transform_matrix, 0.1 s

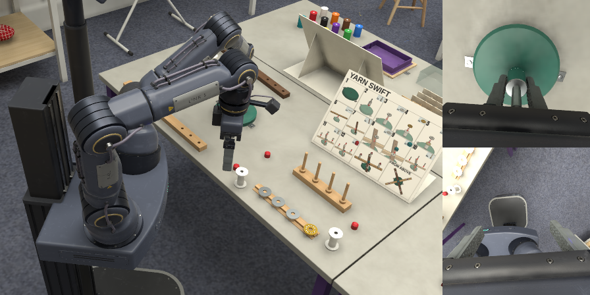R 355 -127 438, 0 0 -100, 0 -100 0, 110. L 364 586 61, 0 0 -100, -76 65 0, 31. Base. Camera 357 -1062 1260, -2 75 -66, 99 8 7
right matrix: 1.000 0.000 -0.002 0.355 0.000 -1.000 -0.001 -0.127 -0.002 0.001 -1.000 0.438; gripper: 0.110
left matrix: -0.645 -0.764 0.002 0.364 -0.764 0.645 0.002 0.586 -0.003 0.000 -1.000 0.061; gripper: 0.031
base: 0.000 0.000 0.000

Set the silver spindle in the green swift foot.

right matrix: 1.000 0.000 -0.001 0.355 0.000 -1.000 0.000 -0.127 -0.001 0.000 -1.000 0.438
left matrix: -0.925 -0.381 0.002 0.364 -0.381 0.925 0.000 0.584 -0.002 0.000 -1.000 0.059; gripper: 0.000
